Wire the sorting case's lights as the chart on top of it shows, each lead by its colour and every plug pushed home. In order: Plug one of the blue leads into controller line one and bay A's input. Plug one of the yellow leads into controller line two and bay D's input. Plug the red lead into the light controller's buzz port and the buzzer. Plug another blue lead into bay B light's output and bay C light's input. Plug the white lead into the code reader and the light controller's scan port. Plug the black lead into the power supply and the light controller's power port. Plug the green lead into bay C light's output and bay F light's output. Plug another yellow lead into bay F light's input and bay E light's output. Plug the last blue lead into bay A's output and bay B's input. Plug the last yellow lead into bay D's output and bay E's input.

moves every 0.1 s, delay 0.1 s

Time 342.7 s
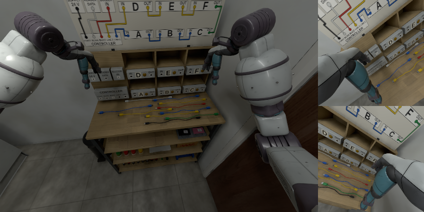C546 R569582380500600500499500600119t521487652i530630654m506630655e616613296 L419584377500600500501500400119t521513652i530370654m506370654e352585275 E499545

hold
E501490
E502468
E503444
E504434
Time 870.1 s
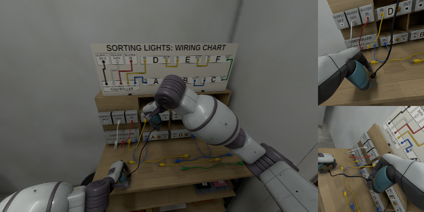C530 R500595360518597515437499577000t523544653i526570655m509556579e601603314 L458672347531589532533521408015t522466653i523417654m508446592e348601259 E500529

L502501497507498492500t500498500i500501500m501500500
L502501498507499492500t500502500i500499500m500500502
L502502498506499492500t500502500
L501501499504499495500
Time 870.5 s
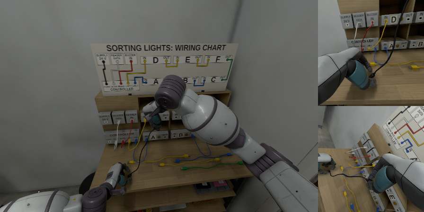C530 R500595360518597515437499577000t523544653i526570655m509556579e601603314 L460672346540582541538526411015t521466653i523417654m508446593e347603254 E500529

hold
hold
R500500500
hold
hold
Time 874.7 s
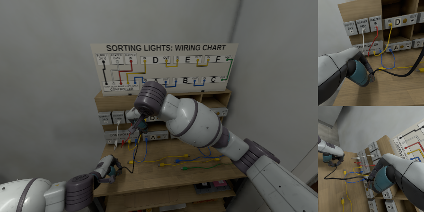C530 R482598357522594527423500564000t523544653i526570655m509556579e589602320 L446657346529591528531519407000t521453652i525427654m508444578e339586251 E500529

R481505497502494499500 L477485501491502509500
R482504498502494499500 L477485501492502510500
R482503498502494499500 L477485500492503510500
R481503496502494500500 L478486500491503509500
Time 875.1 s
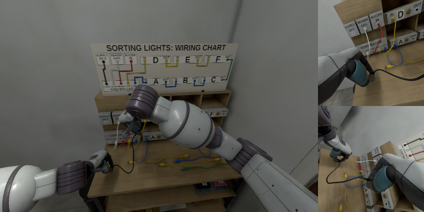C530 R474600356522593531418500557000t523544653i526570655m509556579e585602321 L435651345517597516525512404000t521453652i525427654m508444578e337578250 E500529

R480503495501494500500 L478486501491502509500e497483501
R481503496501494499500 L477485501491502509500
R481503497502494499500 L476484500492502509500
R480505497502494499500 L476486500493502509500
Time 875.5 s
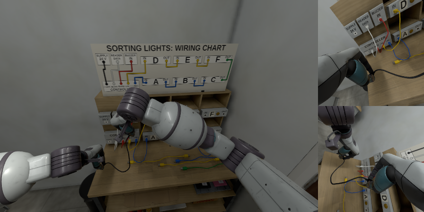C530 R466601355520592535413500549000t523544653i526570655m509556579e579602323 L425645345504600504521503402000t521453652i525427654m508444578e335572249 E500529

R480505499501494500500 L476486501495501508500
R478504501501493500500 L475486502497500507500
R477506502501493500500 L473487503498499507500
R476506502502493500500e487498505 L473486503498499506500
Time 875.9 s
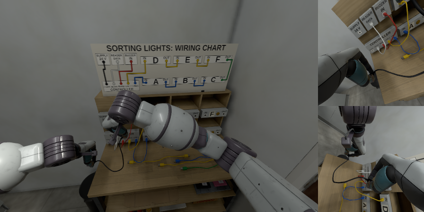C530 R456603355517591538409500541000t523544653i526570655m509556579e573602324 L414640346494600499521500402000t521453652i525427654m508444578e334568247 E500529

R476506502502493500500 L473486503498499506500
R477506501501493500500 L474487502499500506500
R477505501501493500500 L474486503499500506500
R477507501502493500500 L473487502498499506500t505484495
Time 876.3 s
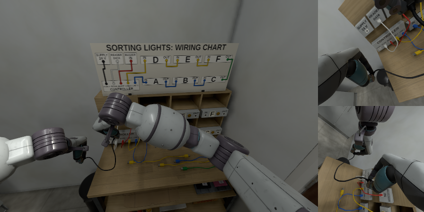C530 R446605355514590542405500531000t523544653i526570655m509556579e567601325 L402633346485599497521500402000t521453652i525427654m508444578e333564242 E500529

R476507502502493500500 L473487502498499507500
R475506502501493500500 L474487502499499507500
R476506503501493500500 L474487502499499506500
R477506503501493500500 L474488503499499506500
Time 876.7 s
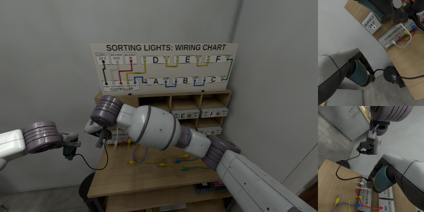C530 R436608357511589545402501522000t523544653i526570655m509556579e560601325 L391628347476597494523500403000t522454653i525427654m508444578e332562238 E500529

R478506505501493501500 L476489505499499506500
R479507509501493501500 L480490509499499506500
R482508516501493500500 L486493515498499506500
R484508522501493500500 L490495521498499505500e504503520
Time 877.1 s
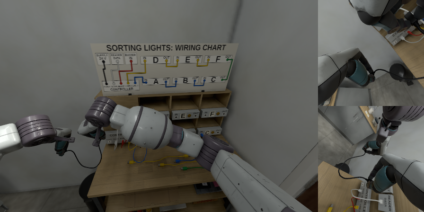C530 R427611361506588547401501512000t523544653i526570655m509556579e555600326 L381623351468594492524500403000t522454653i525427654m508444578e332562240 E500529

R485507525500493501500 L493496524499499505500
R486508526500492501500 L494495525499499505500
R487506526500492501500 L495495524499499505500
R487506525500493501500 L495495524499499505500
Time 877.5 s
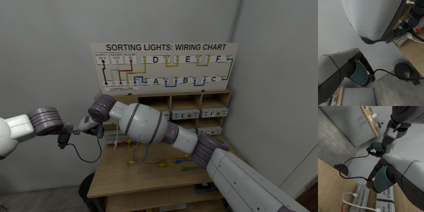C530 R420614371501588547400501501000t523544653i526570655m509556579e551599326 L378621360462592489526499403000t522454653i525427654m508444578e334564249 E500529

R489505525500494501500 L496498524501499504500
R493506524501494501500 L499500526502499503500
R497506522501495500500 L503502527504500501500
R499507520500497500500 L506502526506500499500
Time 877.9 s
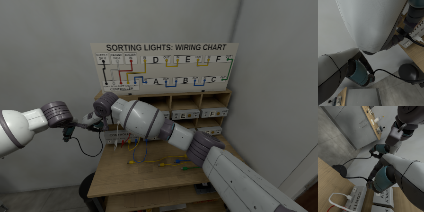C530 R417617381497588547400501492000t523544653i526570655m509556579e547597327 L378621371459591491527502404000t522454653i525427654m508444578e338567258 E500529

R499506518500498501500 L506503524506500499500
R500506516500498501500e497496500 L506504520505501499500
R500505516500498500500 L504503516504501499500
R500503515 L503500512504500499500
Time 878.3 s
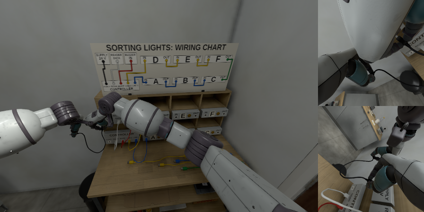C530 R417619390495588547401500489000t523544653i526570655m509556579e545595327 L380622381461592497527508404000t522454653i525427654m508444578e340569263 E500529

R499506512e497494502 L502501506
R498503512e499490504 L501500502
R498500511e500487505
R499501508 L500500500
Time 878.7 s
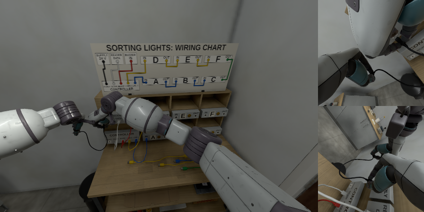C530 R416620394495588546401500489000t523544653i526570655m509556579e544593328 L381622383461592499527510404000t522454653i525427654m508444578e341570264 E500529

R500501505
R500499503
hold
Rt503518493
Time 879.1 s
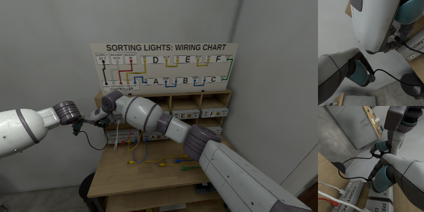C530 R416621396495588547401500489000t523544653i526570655m509556579e544591329 L381622383461592499527510404000t522454653i525427654m508444578e341570264 E500529

R500500500
hold
hold
hold
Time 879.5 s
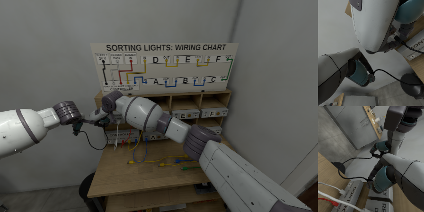C530 R416621396495588547401500489000t523544653i526570655m509556579e544591329 L381622383461592499527510404000t522454653i525427654m508444578e341570264 E500529

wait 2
R499500501497500500500e499491502
R499499502495501499500t503526490i503475489
R499498503493502499500t504529489i504472487e495485503
R499502501492502500500t504530488i503471486e495487503
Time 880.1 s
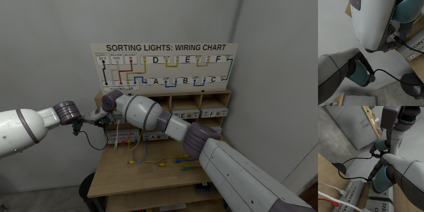C530 R416620397496590543401501490000t522545652i529570655m509556579e542587330 L381622383461592499527510404000t522454653i525427654m508444578e341570264 E500529

R500500503493502500500t506529488i501470485
R500499504493502499500i505471486e493487502
R500500504493502499500e493486503
R499499504493502500500e493486502
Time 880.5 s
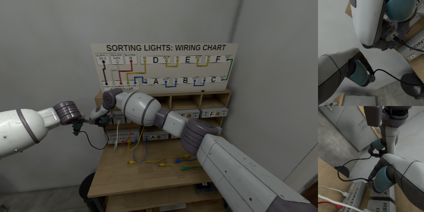C530 R416621397498595533400501493000t521545653i524570655m509556579e539581331 L381623383461592499527510404000t522454653i525427654m508444578e341570264 E500529

R499500503493502500500
R499499503493502499500e491488501
R499500502493502499500
R499500503494502499500e492489501
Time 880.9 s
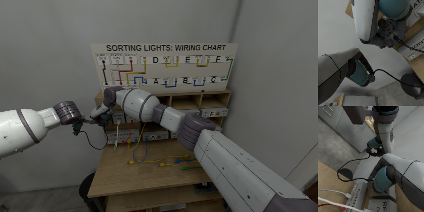C530 R415621398500597523400501496000t521545653i524570655m509556579e536577331 L381623383461592499527510404000t522454653i525427654m508444578e341570264 E500529

R500499502496502500500
R500499501
R501501500500500500500
hold
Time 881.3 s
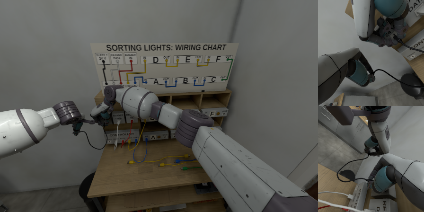C530 R415621399500598518400501498000t521545653i524570655m509556579e535575331 L381622383461592499527510404000t522454653i525427654m508444578e341570264 E500529

hold
hold
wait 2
R500500500499501500500e500496500
R499500500499502500500
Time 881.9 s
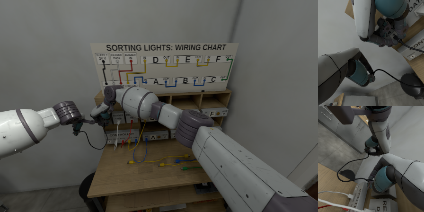C530 R415621399500598518400501498000t521545653i524570655m509556579e534574331 L381622383461592499527510404000t522454653i525427654m508444578e341570264 E500529

R499499500499503500500e502491502
R499500499499503500500
R500499500499503500500e503489502
R500500500499503500500
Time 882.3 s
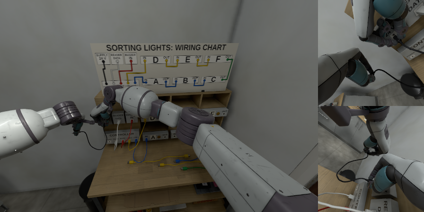C530 R415621399501599517400501501000t521545653i524570655m509556579e535572332 L381622383461592499527510404000t522454653i525427654m508444578e341570264 E500529

R500500501t508530488i506472487e501490501
hold
R499500501
hold
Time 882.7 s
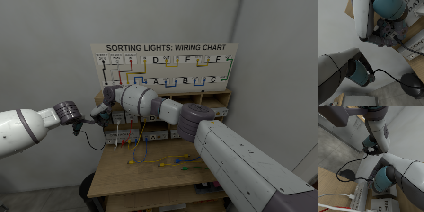C530 R415621399502599516400501504000t522545653i524570655m509556579e535569333 L381622383461592499527510404000t522454653i525427654m508444578e341570264 E500529

R500501501
R500500501
R500500501
R500500502
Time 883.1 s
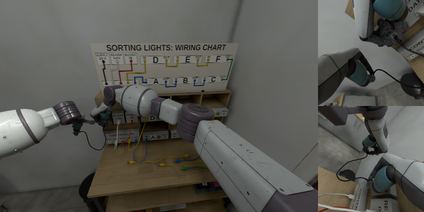C530 R415621399502599516400501504000t522544653i524570655m509556579e535569332 L381622383461592499527510404000t522454653i525427654m508444578e341570264 E500529

R500500502
hold
R500499501
hold
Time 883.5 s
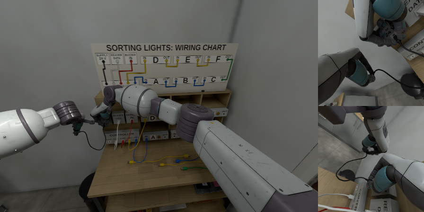C530 R415621400502599516400501504000t523545653i524570655m509556579e534569332 L381622383461592499527510404000t522454653i525427654m508444578e341570264 E500529

hold
R500500501
hold
hold
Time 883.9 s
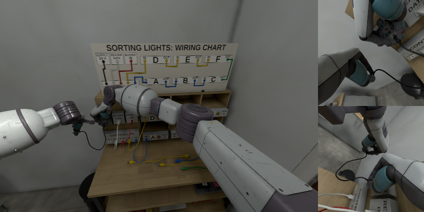C530 R415621400502599516400501504000t523544653i524570655m509556579e534569332 L381622383461592499527510404000t522454653i525427654m508444578e341570264 E500529

hold
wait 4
R501500500501500500500t505530488
R501500500501499500500
R501500500501498500500
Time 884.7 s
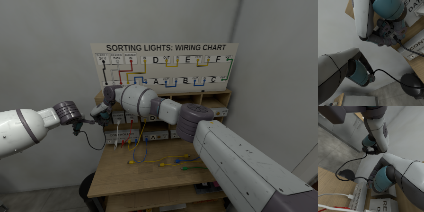C530 R415621400502599517400501503000t522545653i524570655m509556579e535569332 L381622383461592499527510404000t522454653i525427654m508444578e341570264 E500529

R501499501501498500500
R501499501501499500500
R501500502501499500500
R500500502502500500500
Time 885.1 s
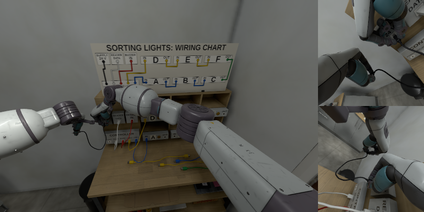C530 R415621400501598518400501501000t522545653i524570655m509556579e535569332 L381622383461592499527510404000t522454653i525427654m508444578e341570264 E500529

R500500503e501496501
hold
hold
hold
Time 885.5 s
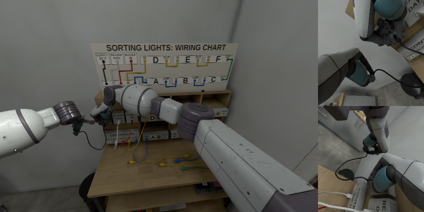C530 R415621400501598519400501501000t523545653i524570655m509556579e535568333 L381622383461592499527510404000t522454653i525427654m508444578e341570264 E500529

hold
R501499504
hold
R500500505
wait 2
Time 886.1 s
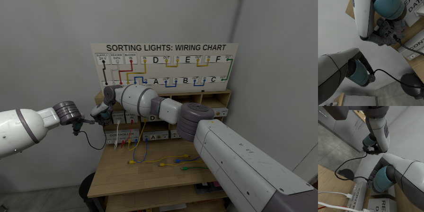C530 R415621401501598519400501501000t523544653i524570654m509556579e534568333 L381622383461592499527510404000t522454653i525427654m508444578e341570265 E500529

hold
Rt503530488
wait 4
R501500505501500500500
R501501505502500500500
R502501505
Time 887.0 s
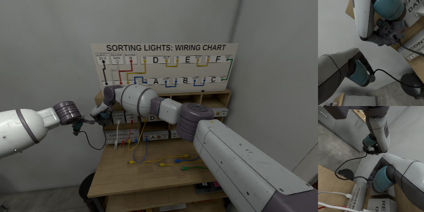C530 R415621401501598520400501501000t523544653i524570654m509556579e535568333 L381622383461592499527510404000t522454653i525427654m508444578e341570265 E500529

R502501506502501501500
hold
R502500506502500500500
R502500507503500500500
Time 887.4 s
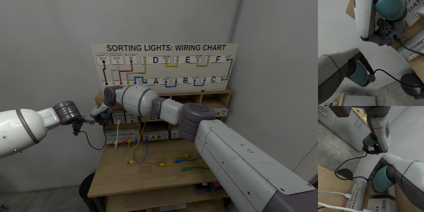C530 R415621401500598522400500501000t523544653i524570655m509556579e536568333 L381622383461592499527510404000t522454653i525427654m508444578e341570265 E500529

R502501507504500500500
R502501507505501501500
R502500507505501501500
R502501508505500501500t501530488i506471487
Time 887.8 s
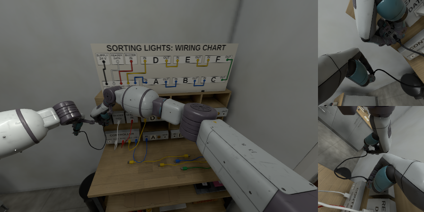C530 R415621401500596527400500501000t524544653i524570654m509556579e537568334 L381622383461592499527510404000t522454653i525427654m508444578e341570265 E500529

R502501509504500500500
R502501509503501500500
hold
hold
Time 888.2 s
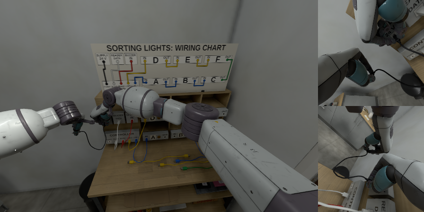C530 R415621402500595531400499501000t525544653i524570655m509556579e539568334 L381622383461592499527510404000t522454653i525427654m508444578e341570265 E500529

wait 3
R502501508
R502501507
R502500506
hold
R502500505
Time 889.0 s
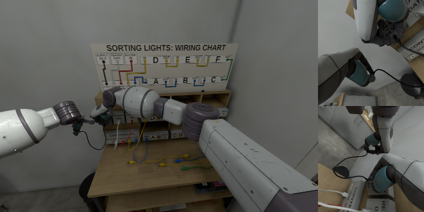C530 R415621401500595531400499501000t525544653i524570655m509556579e540568334 L381622383461592499527510404000t523454653i525427654m508444578e341570265 E500529

hold
hold
R502499505
hold
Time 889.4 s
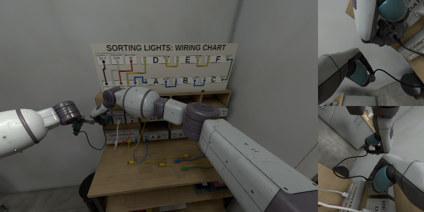C530 R415621401500595531400499501000t524545653i524570655m509556579e540568334 L381622383461592499527510404000t523454653i525427654m508444578e341570265 E500529

R502498505
hold
hold
hold
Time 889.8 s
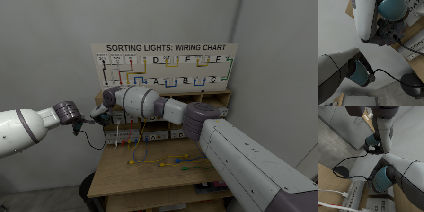C530 R415621401500595531400499501000t524545653i524570655m509556579e540568334 L381622383461592499527510404000t523454653i525427654m508444578e341570264 E500529

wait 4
R502498505
R503497504
hold
R502497505
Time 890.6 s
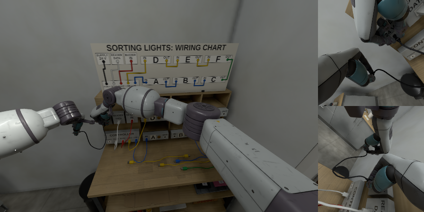C530 R415620401500595531400499501000t524545653i524570655m509556579e540568334 L381622383461592499527510404000t523454653i525427654m508444578e341570264 E500529

R502497506
R502498507
R502498507t503529488
hold
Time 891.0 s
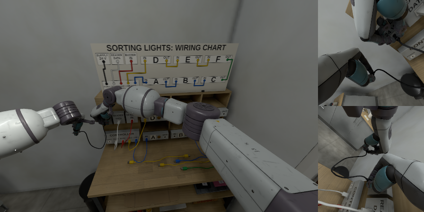C530 R415620402500595531400499501000t524545653i524570655m509556579e540568334 L381622383461592499527510404000t523454653i525427654m508444578e341570265 E500529

Lt502484495i502518494
hold
hold
hold
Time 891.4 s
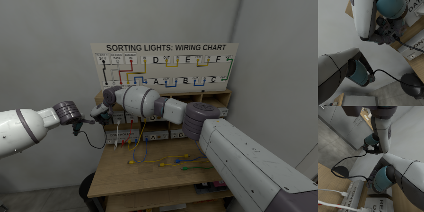C530 R415620402499595531400499501000t524545653i524570655m509556579e540568333 L381622383461592499527510404000t522454653i524428655m508444578e341570264 E500529

hold
R502499505
R502499506
hold
R502499507
hold
